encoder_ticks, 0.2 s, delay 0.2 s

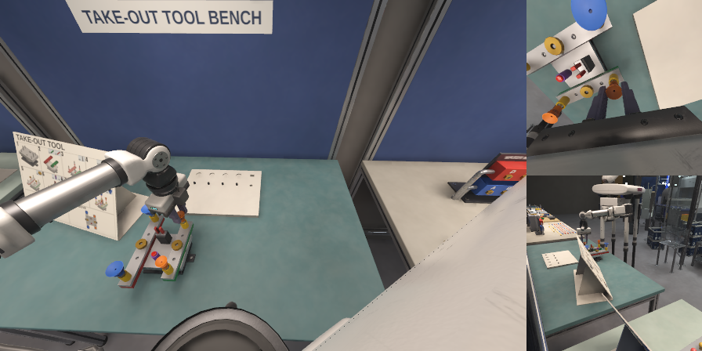R joints -63 105 90 121 78 81 76, 654 9 140, 1 0 -100, 73 -69 1, 25. Torso joints 683. Base. Camera 242 -40 628, 62 -35 -70, -49 -87 0
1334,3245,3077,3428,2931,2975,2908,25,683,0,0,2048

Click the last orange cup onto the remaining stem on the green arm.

1338,3246,3078,3424,2928,2979,2909,49,683,0,0,2048
